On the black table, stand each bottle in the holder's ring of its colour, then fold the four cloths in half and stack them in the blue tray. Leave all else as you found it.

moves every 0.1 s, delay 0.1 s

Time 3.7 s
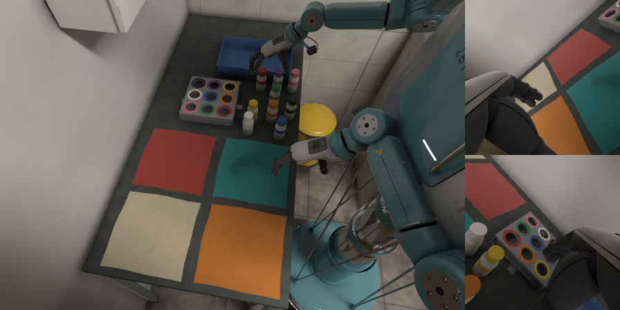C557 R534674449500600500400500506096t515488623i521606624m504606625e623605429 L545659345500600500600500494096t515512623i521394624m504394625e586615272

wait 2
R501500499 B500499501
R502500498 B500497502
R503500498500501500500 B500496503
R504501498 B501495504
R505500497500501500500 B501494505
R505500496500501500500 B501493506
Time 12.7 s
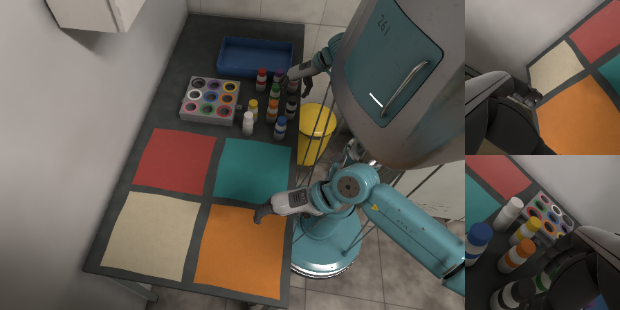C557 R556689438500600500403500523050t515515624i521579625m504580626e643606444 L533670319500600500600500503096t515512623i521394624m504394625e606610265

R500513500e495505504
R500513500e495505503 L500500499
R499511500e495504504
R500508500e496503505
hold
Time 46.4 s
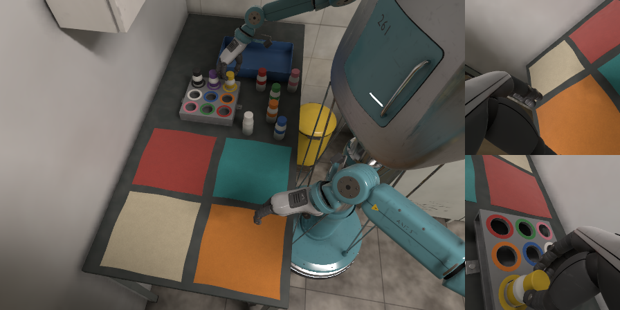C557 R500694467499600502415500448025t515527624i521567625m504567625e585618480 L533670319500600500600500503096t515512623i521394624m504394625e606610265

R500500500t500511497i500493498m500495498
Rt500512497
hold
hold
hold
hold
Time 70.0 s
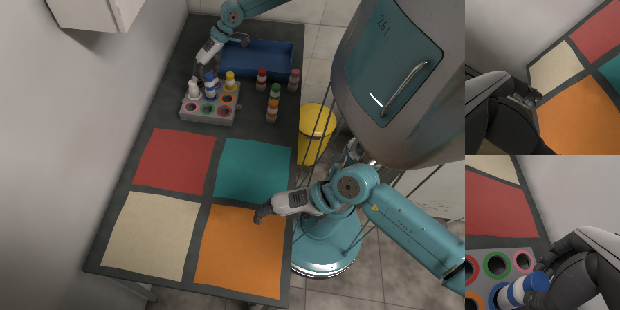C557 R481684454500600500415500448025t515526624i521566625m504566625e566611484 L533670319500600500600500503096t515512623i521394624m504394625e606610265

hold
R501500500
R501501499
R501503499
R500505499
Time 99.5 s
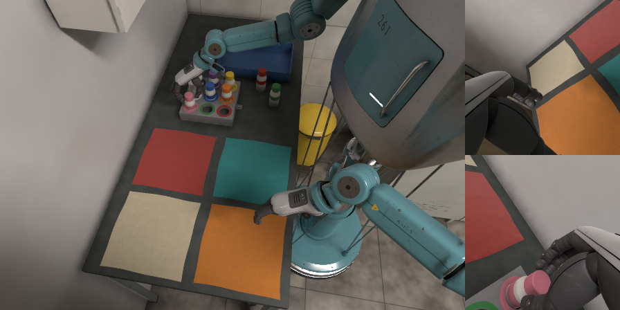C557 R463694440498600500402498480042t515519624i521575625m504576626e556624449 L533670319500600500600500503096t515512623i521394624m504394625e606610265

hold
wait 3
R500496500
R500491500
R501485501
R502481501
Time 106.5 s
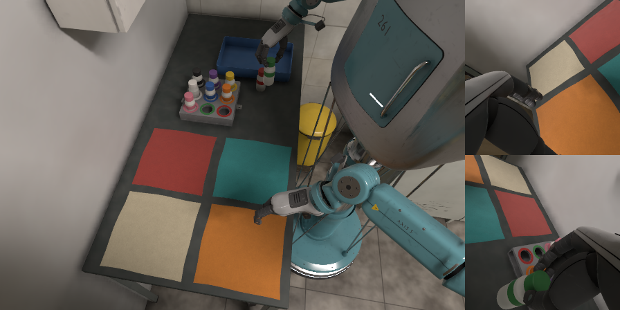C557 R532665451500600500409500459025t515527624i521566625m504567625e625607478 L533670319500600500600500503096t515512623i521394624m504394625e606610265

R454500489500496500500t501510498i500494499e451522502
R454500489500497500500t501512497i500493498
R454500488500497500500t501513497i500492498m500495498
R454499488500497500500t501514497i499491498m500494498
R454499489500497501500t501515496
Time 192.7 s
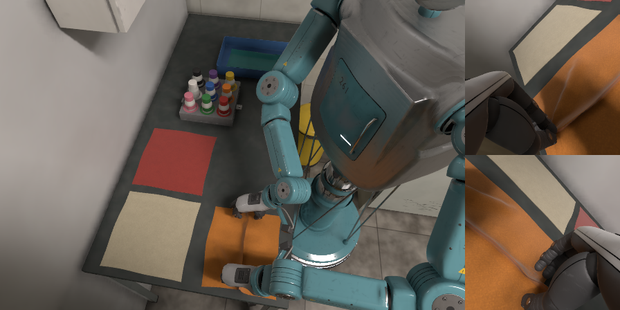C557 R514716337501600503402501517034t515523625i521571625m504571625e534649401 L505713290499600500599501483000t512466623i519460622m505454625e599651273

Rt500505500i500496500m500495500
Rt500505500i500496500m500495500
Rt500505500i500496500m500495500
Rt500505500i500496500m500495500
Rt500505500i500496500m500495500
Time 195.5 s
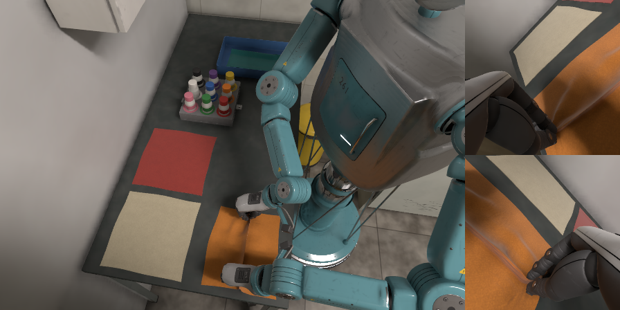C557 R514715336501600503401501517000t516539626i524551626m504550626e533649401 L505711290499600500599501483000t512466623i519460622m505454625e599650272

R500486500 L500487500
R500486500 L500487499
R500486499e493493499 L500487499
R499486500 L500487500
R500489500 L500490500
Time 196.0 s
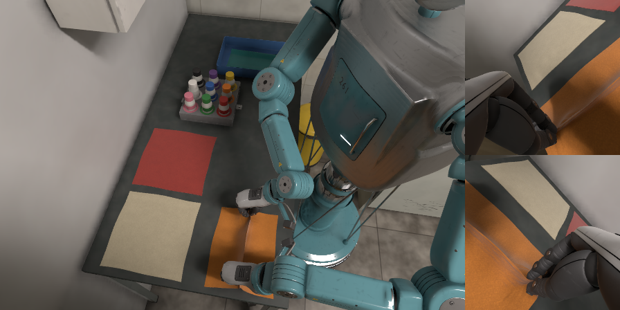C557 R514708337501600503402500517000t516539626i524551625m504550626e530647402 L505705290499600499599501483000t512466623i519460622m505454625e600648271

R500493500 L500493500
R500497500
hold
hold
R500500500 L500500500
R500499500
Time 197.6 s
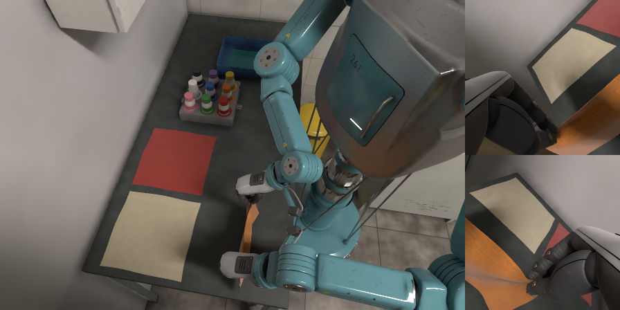C557 R514686336501600503402500517000t516539626i524551625m504550626e531628403 L505683290499600500599501483000t512466623i519460622m505454625e600633272

R500481500e503478500 L500481500e500481504
R500485500e504479499 L500485500e500483505
R500492500e504486499 L500492500e500490505
hold
hold
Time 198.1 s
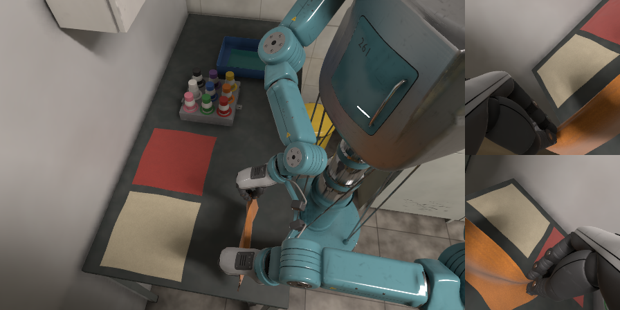C557 R514678336501600503402501517000t516539626i524551625m504550626e532617402 L505676290499600500599501483000t512466623i519460622m505454625e600624275

hold
hold
hold
hold
hold
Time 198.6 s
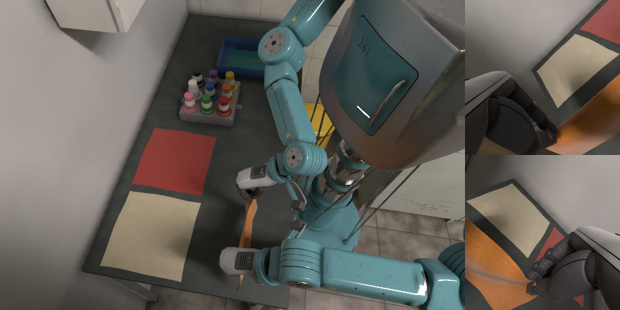C557 R514678336501600503402501517000t516539626i524551625m504550626e532617402 L505676290499600500599501483000t512466623i519460622m505454625e600624275

hold
hold
R504496500 L503497500
R509492500500501500500 L507493500500501500500
R515487500500502500500 L513487500500502500500
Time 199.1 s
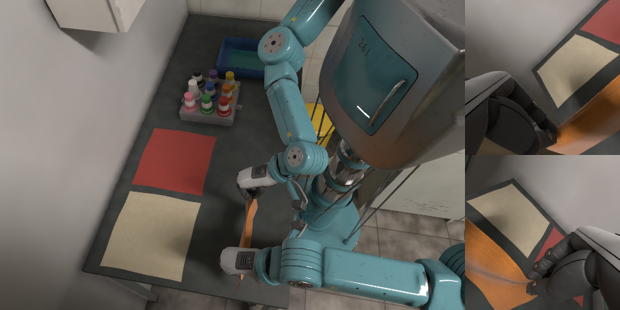C557 R515677336501600503402501517000t516539626i524551625m504550626e532617403 L506675290499600499599501483000t512466623i519460622m505454625e601624275

R520483499500502500500 L517483501500502500500
R523481499501503500500 L519481501500503500500
R524481499501503500500 L519480500500503500500
R523481498500503500500 L518480500500503500500
R522481498500502500500e500491491 L517481501500502499500
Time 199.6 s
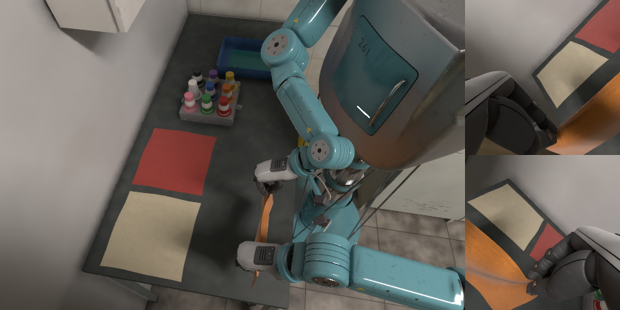C557 R526668336501600503402500522000t516539626i524551625m504550626e534617400 L515666290498600499598502478000t512466623i519460622m505454625e609620269

R517485499500502500500e495483490 L514486501500502499500
R511490499e493481491 L510490500
R505495500e495487494
hold
L500500501
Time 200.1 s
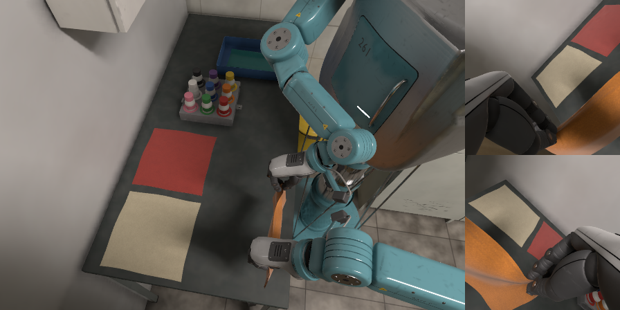C557 R533663336501600503403500524000t516539626i524551625m504550626e533611396 L520660290499600499597501476000t512466623i519460622m505454625e614615266

R500500500
hold
hold
hold
hold
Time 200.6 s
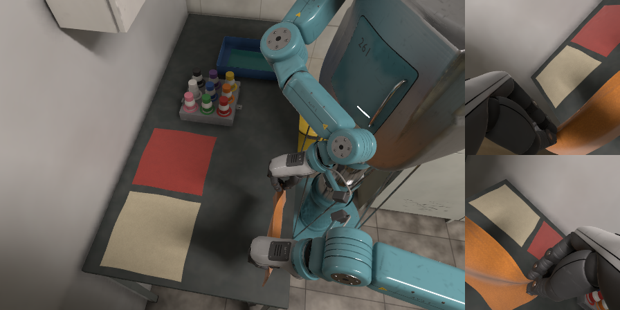C557 R533663336501600503403500524000t516539626i524551625m504550626e532611396 L520660290499600499597501476000t512466623i519460622m505454625e614615266

hold
hold
hold
hold
hold
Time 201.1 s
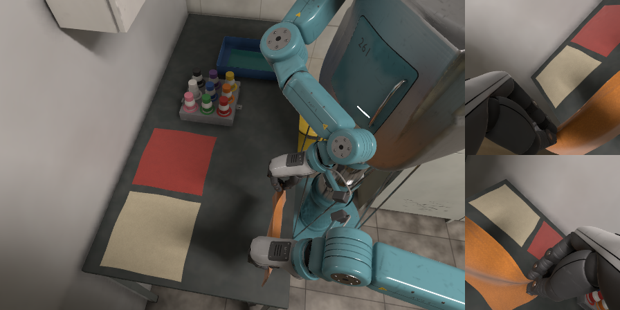C557 R533663336501600503403500524000t516539626i524551625m504550626e532611396 L520660290499600499597501476000t512466623i519460622m505454625e614615266

hold
hold
hold
B500500497
B500498488
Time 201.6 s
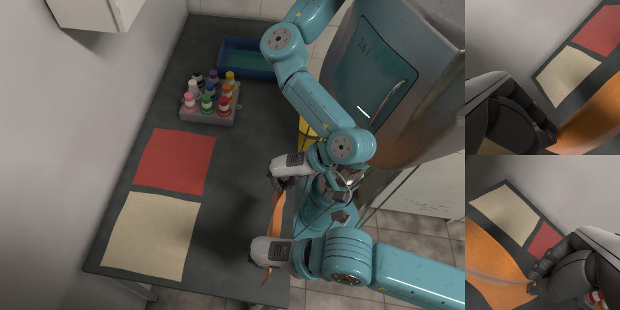C557 R533663336501600503403500524000t516539626i524551625m504550626e532611396 L520660290499600499597501476000t512466623i519460622m505454625e614615266

B500496475
B500495463
B500494453
B500492444
B500491436
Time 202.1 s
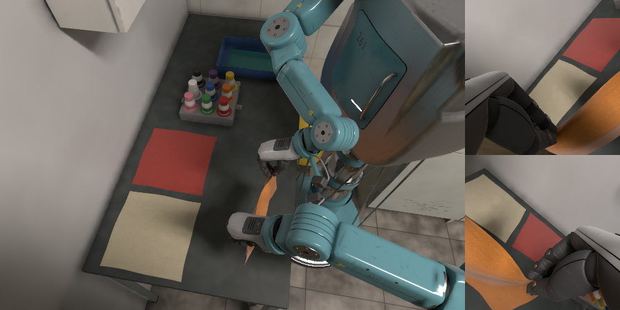C557 R526663348501600503407500536000t516539626i524551625m504550626e533611406 L508660304499600499593501464000t512466623i519460622m505454625e600615267

B500490430
B500490426
B500489424
B500489423
B500490425
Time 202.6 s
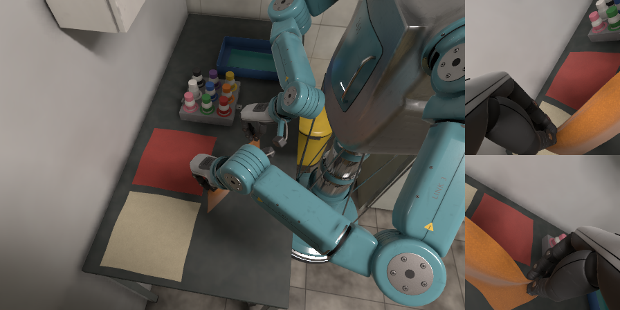C557 R516663377502600503420500560000t516539626i524551625m504550627e539611430 L487660340499600500580501440000t512466623i519460622m505454625e566615279

B500491430
B500491436
B500492443
B501493452
B501495463
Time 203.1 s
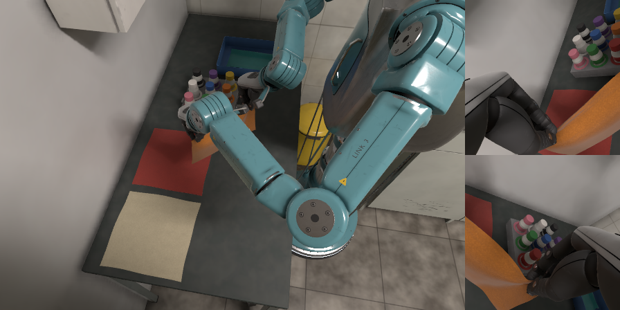C557 R515663404503600502438500578000t516539626i524551625m504550627e550611451 L477660375499600500563501422000t512466623i519460622m505453625e538615297

L500500499501500500500 B500497474
B500498486
B500499493
B501499490
L499500500 B502498478
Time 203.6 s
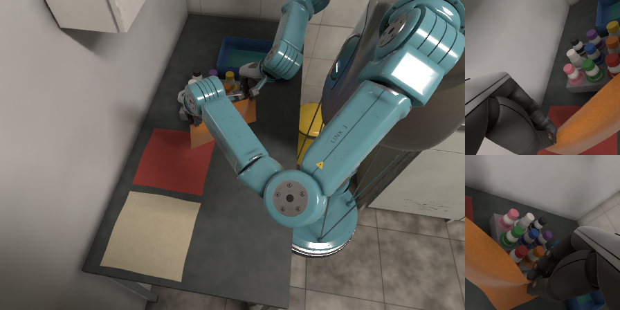C557 R515663412503600502444500583000t515539626i524551625m504550627e555611457 L476660386499600501557501418000t512466623i519460622m505453625e530615305

B503496465
B504495454
B505495445
B506494438
B507493431
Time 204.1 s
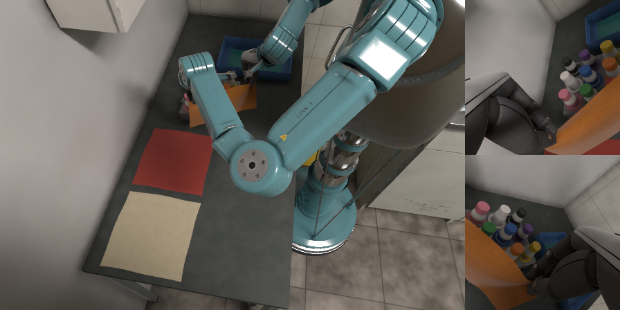C557 R517663429503600501458500591000t515539626i524550625m504550627e563611466 L474660410499600501543501410000t512466623i519460622m505453625e516615319

B507492427
B507492424
B506492423
B506492425
B506493429
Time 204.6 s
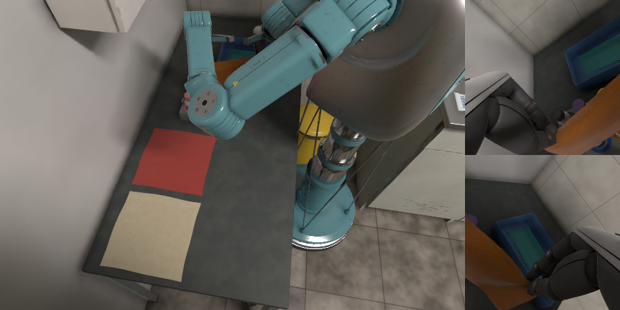C557 R527663459503600500485500599000t515539626i524550625m504550627e581611481 L480660452499600501516501401000t512466623i519460621m505453625e495615353

B506494434
B506494440
B505495449
B504496459
B503497470
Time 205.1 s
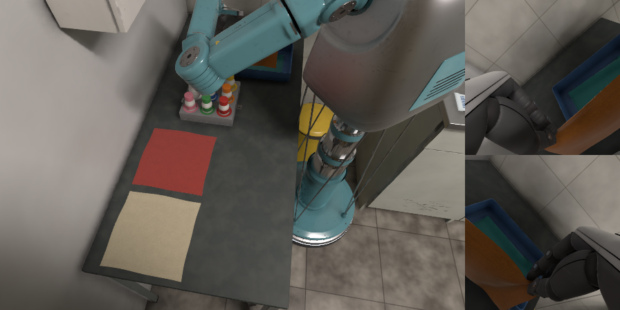C557 R540663479503600499508500600000t515539626i524550625m504550627e599611489 L493660484499600501493501400000t512466623i519460621m505453625e485615385

B502498482
hold
hold
B500500500
hold
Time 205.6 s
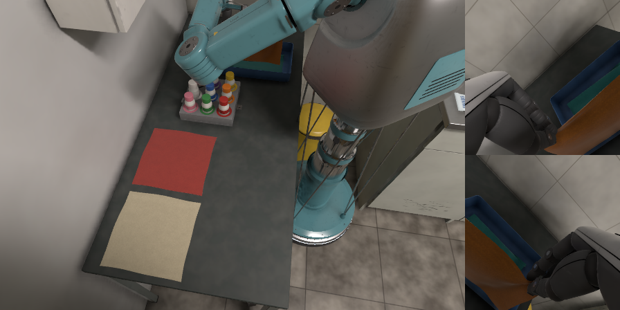C557 R543663483503600499512500599000t515539626i524550625m504550627e604611490 L497660489499600501488501401000t511466623i519460621m505453625e484615394

hold
hold
hold
hold
hold
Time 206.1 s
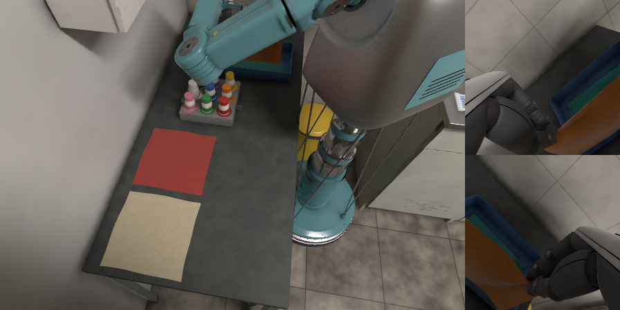C557 R543663483503600499512500599000t515539626i524550625m504550627e604611490 L497660490499600501488501401000t511466623i519460621m505453625e483615394

hold
hold
R500501500 L500501500
R500506500e501508499 L500506500e500506500
R500513500e500516500 L500513500e499513501
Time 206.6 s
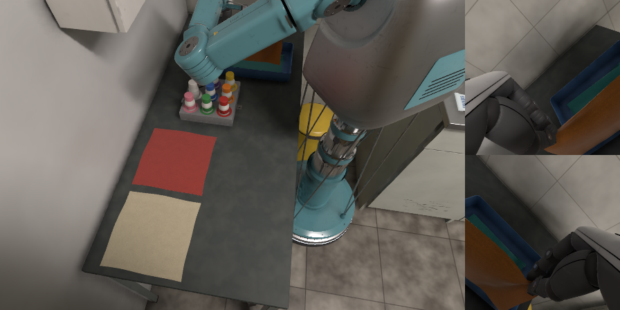C557 R543663483503600499512500599000t515539626i524550625m504550627e604611490 L497660490499600501488501401000t511466623i519460621m505453625e484615394

R500521500e499521502 L500521500e499520501
R500526500e499522503 L500526500e500523501
R500527500e498521503 L500527500e500524500
R500525500e498520504 L500525500e499523501
R500523500e498520504 L500523500e498522501
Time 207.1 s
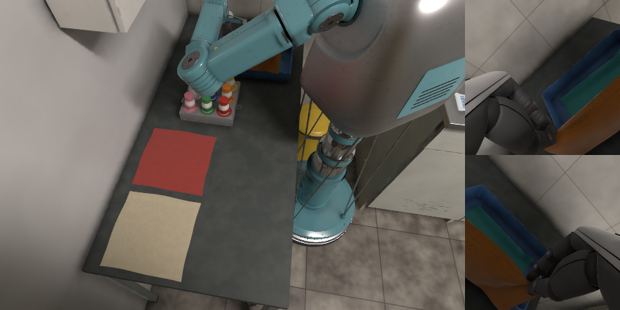C557 R544675483503600499512500599000t515539626i524550625m504550627e603621491 L497673490500600501488501401000t511466623i519460621m505453625e483625394

R500522500e498520504 L500522500e498521501
R500520500e497519504 L500520500e498521501
R500520500e497518505 L500520500e498521501
R500518500e497518505 L500519500e497520501
R500513500e497515506 L500513500e496517501
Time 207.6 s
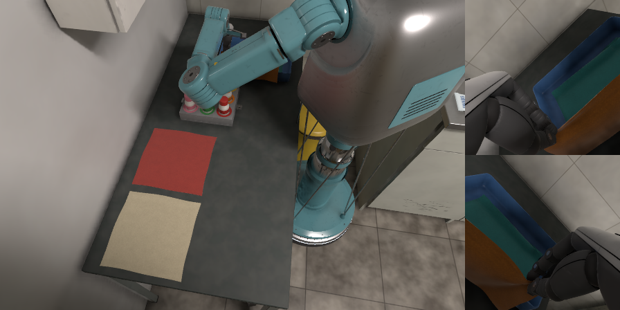C557 R544686483503600499512500599000t515539626i524550625m504550627e602631493 L497684490499600501488501401000t511466623i519460621m505453625e483636394

hold
hold
hold
hold
hold
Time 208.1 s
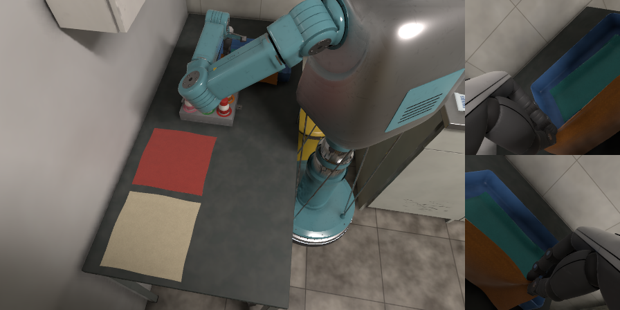C557 R544688483503600499512500599000t515539626i524550625m504550627e601635495 L497686490499600501488501401000t511466623i519460621m505453625e482641394

hold
L500500500
hold
hold
R500501501 L500501502
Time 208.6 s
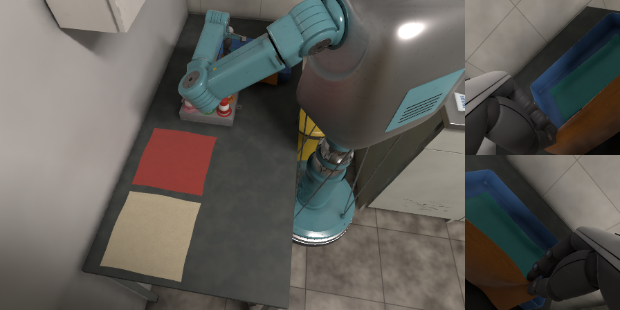C557 R544689483503600499512500599000t515539626i524550625m504550627e601635495 L497686490499600501488501401000t511466623i519460621m505453625e482641394

R501501503 L501501503
R502502505 L502502505
R503502507 L503503507
R503503509 L503504510
R504503511500501500500 L503504511500501500500
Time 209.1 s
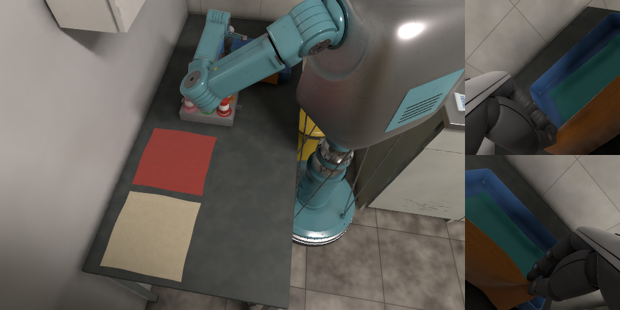C557 R544689485503600499512500599000t515539626i524550625m504550627e602635496 L498687492500600501488501401000t511466623i519460621m505453625e482642396

R504504513 L505504513i500506497
R505505514 L505505515
R506505516 L506506518
R506505518500501500500 L506507519t505482494
R506505519 L506506520500501501500
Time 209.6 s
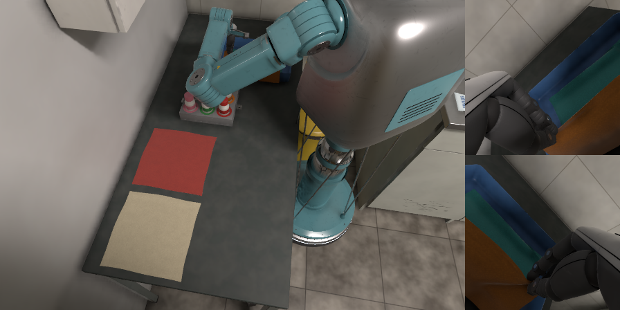C557 R547692493503600499513500599000t515539626i524550625m504550627e606636500 L500690500500600501487501401000t512465623i520461621m505453625e485646404

R505505519 L506506520
R505505519500501500500 L506506520500501500500
R505505520 L505505520
R504504520 L504505521
R504504520 L503505521501501500500
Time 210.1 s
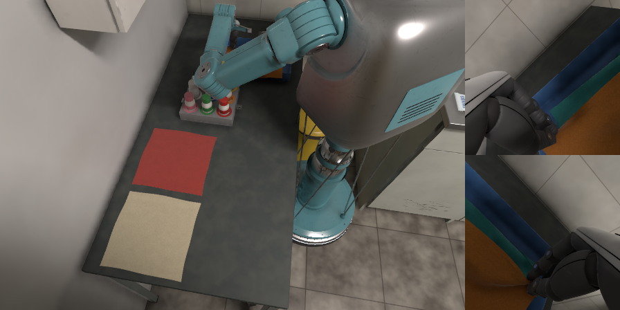C557 R550694503504600499515500599000t515539626i524550625m504550627e611636504 L503693511500600501486501401000t512465623i520461621m505453625e489650414

R503504519500501500500e506496507 L503505521
R503505519 L504506520
R503507518 L503508519
R503510517500501501500e508509500 L503511518500501500500
R503512516e508511498 L503513517
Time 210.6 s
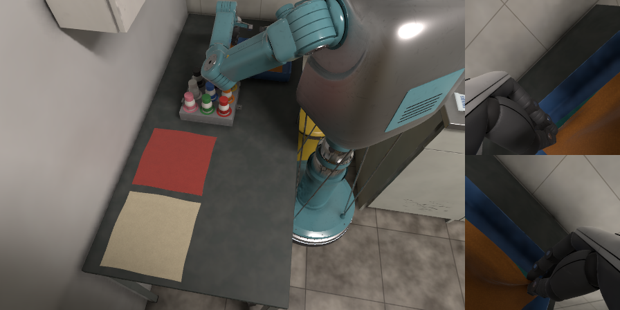C557 R551697513503600499516500599000t515539626i524550625m504550627e614634508 L505696521500600501485501401000t512465623i520461621m505453625e494651425

R503514514e505508499 L503515515
R502515513501501500500 L502516514500501501500
R502516512 L502517513
R502516510e502509495 L502516511
R502515508e503512493 L502516509
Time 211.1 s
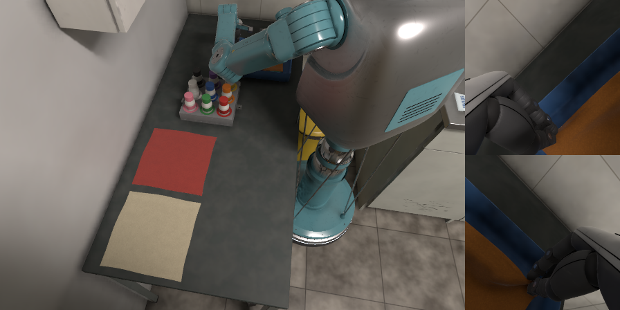C557 R552705520503600499518500598000t515539626i524550625m504550627e616638507 L506705529499600501483501401000t511465623i520461621m505453625e499652433

R501513506e502510494 L501514507
R501511504500501500500 L501512505501501500500
R500510503 L500510503
R500508502 L500509502
R500506501 L500507502
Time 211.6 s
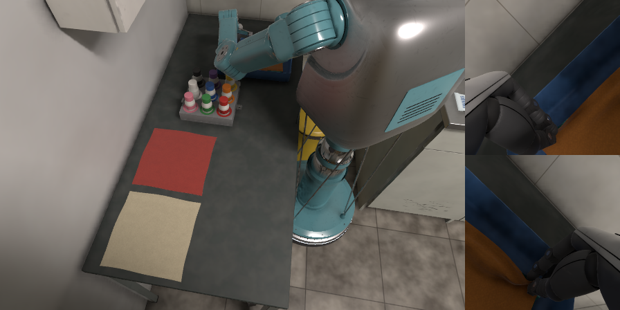C557 R553711523504600499519500598000t515539626i524550625m504550627e617643504 L506711532499600501482501402000t511465623i520461621m505453625e503652437

R500505500 L501505502
R500503500
hold
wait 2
R500500499t502523491i496489495m500491495 L499500499t505484495i499503498m499505497
Rt501510495i497498498m500500497 L499500498t504492498i501490503m499496499
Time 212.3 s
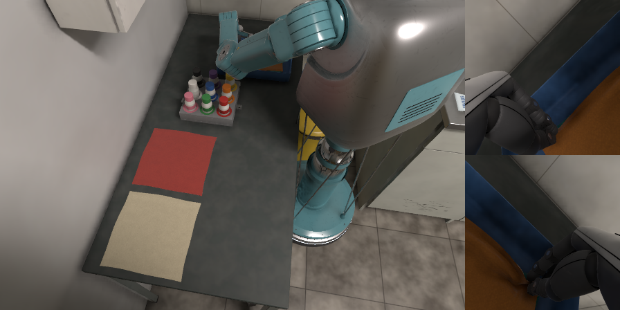C557 R553713523503600499519500598000t515539626i524550625m504551627e617643503 L507713533499600502482501402000t511465623i520461621m505453625e504653438

Rt501495498i498509500m500510498 Lt504502500i501480504m499487500
R500500499t501490499i498514501m501512499 L500500499t503507501i500477503m500487500
R500497499t501488500i498513500m500513500 L500496499t502509502i499482502m500487501
R500492499t500492501i499507500m500507501 L500492499
R500486500t500497500m500502500 L500486499i499497500m500494500
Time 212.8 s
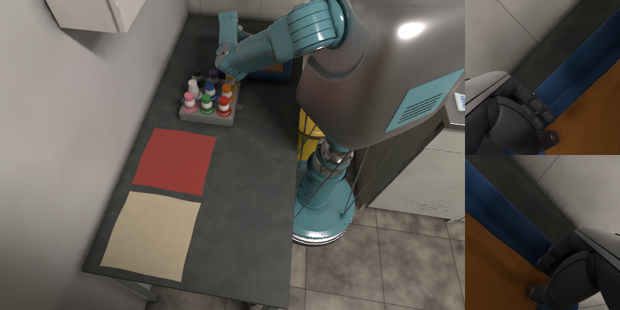C557 R553712522503600499518500598016t515532624i521563626m504562625e617643503 L506712532499600502482501402015t515469624i522439625m504439625e503653437

R500480499500499500500i500499500 L499480498500499500500m500499500
R499475496 L498475494
R498473492500499500500 L498473490
R497474487500499500500e498490506 L497474486499499500500m500501500
R496475484500499500500 L497475482
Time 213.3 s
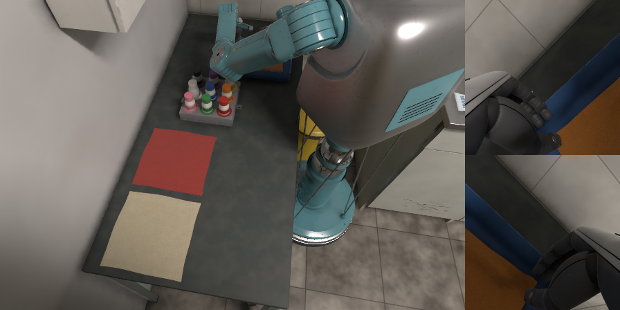C557 R552702520503600499517500598020t515529624i521564625m504565625e618640506 L506701529499600502483502401021t515471625i521436625m504435625e499651433

R496477480 L496477479500499499500
R495478479500499500500 L495479477500499499500
R495479478 L495480476
R495480478499499499500 L495480477500499500500
R496482481499499499500e490489499 L495482480
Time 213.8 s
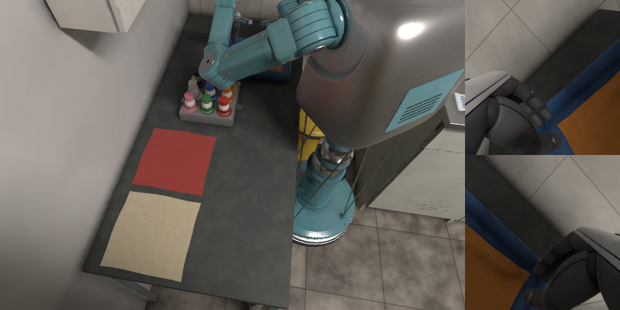C557 R550689510503600500516500599020t515529624i521564625m504565625e615637507 L504689518499600502485502401021t515471625i521436625m504436625e491649423

R497485484500499500500e490485502 L496484483499499500500
R498489488 L498489488
R498493492 L499493492
L499496496
hold
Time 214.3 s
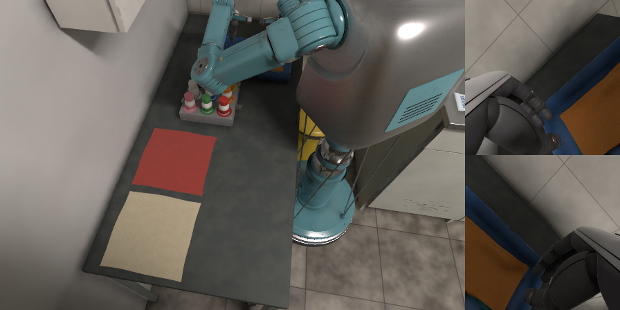C557 R549682503503600499514500599020t515529624i521564625m504564625e611633506 L502682510499600501486501401021t515471625i521436625m504436625e487647416

hold
hold
B499501504
B497502514
B494504528
L499500499 B491507543
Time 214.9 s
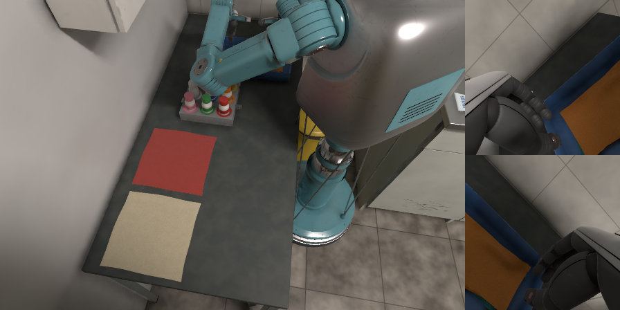C557 R547682501503600499513500599020t515529624i521564625m504564625e609633506 L500682508499600501488501401021t515471625i521436625m504436625e487647413

B488509555
B486510563
B485511569
B485511571
B485511570
